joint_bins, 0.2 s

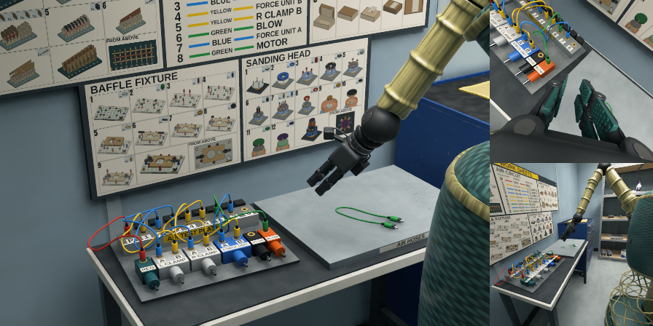R joints 151 20 10 130 25 16 128, 698 -197 178, 60 19 -78, 30 -96 0, 25. Torso joints 534. Base. Camera -415 922 931, 72 -57 -41, -63 -78 -2

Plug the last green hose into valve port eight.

134 109 103 119 137 84 121 56 128 128 128 128
